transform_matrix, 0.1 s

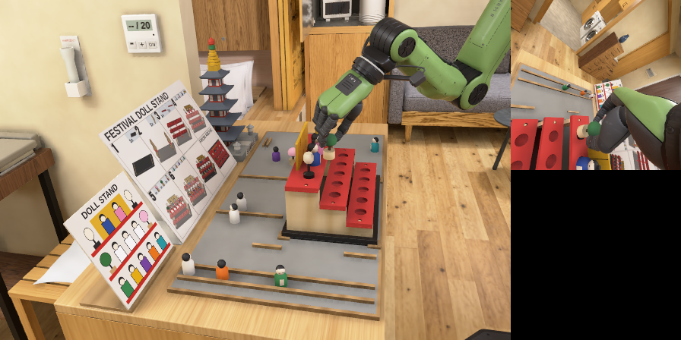R 534 -275 231, 6 -37 -93, 99 13 1, 15, tips 15 25 124, 15 66 125, 7 44 68, -10 41 61. Base. Camera 1065 391 592, -42 -79 -45, -86 50 -7
matrix: -0.122 0.991 0.055 0.534 0.919 0.134 -0.370 -0.275 -0.374 0.006 -0.928 0.231; gripper: 0.015; thumb: 0.015 0.025 0.124; index: 0.015 0.066 0.125; middle: 0.007 0.044 0.068; ring: -0.010 0.041 0.061
base: 0.000 0.000 0.000

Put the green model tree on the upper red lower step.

matrix: -0.155 0.986 0.062 0.529 0.920 0.167 -0.355 -0.269 -0.360 0.002 -0.933 0.178; gripper: 0.000; thumb: 0.015 0.030 0.123; index: 0.015 0.062 0.124; middle: 0.007 0.044 0.069; ring: -0.010 0.041 0.062
